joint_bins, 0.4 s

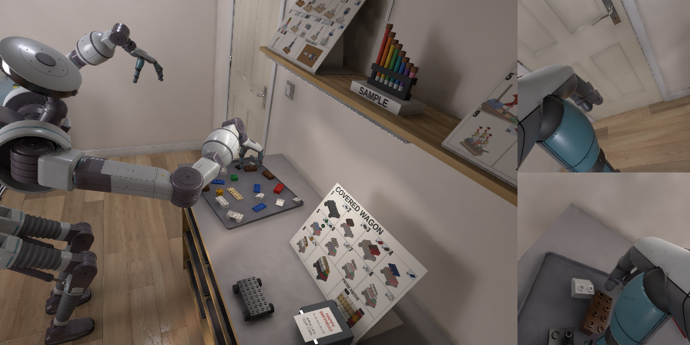R joints 113 25 -72 76 44 -80 58, 975 -88 41, -1 0 -100, 98 -18 0, 49, tips 21 11 153, 22 105 155, 9 54 92. L joints 134 85 -62 118 83 -94 40, 600 481 329, 0 0 -100, -98 -18 0, 119, tips 21 14 152, 30 -130 154, 6 -130 154. Torso joints 280. Camera 269 -1279 866, 46 71 -53, 87 -47 11

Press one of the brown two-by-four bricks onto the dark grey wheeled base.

126 127 128 127 126 130 128 105 128 128 128 128 128 128 128 128 128 128 128 128 128 128 128 128 255 128 128 128 128 128 128 128 128 128 128
